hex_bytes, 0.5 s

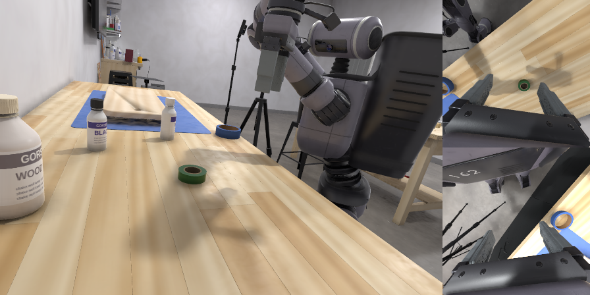R 232 24 1091, 0 100 0, -42 0 -91, 94. L 104 28 550, -2 100 0, -39 -1 -92, 94. Camera 1169, 4 30 95, 99 -14 0

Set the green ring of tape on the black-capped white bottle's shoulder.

8008008008008008000006288A89D7712666458000
